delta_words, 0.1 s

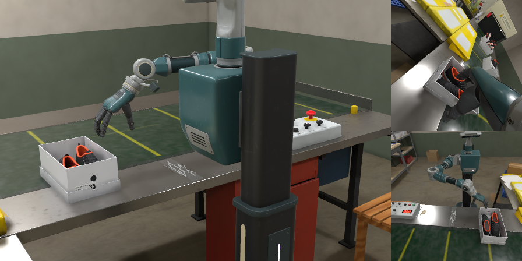R -270 501 1564, -10 99 13, -81 0 -58, 96, tips 15 -10 124, 21 102 125, 4 104 125, -13 104 122, -28 101 104. Camera 696, 0 31 95, 100 1 0

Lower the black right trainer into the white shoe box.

R right 12 up 5 near 4 tipaway 0t500498499i500504499m500502500r500502500l499504498
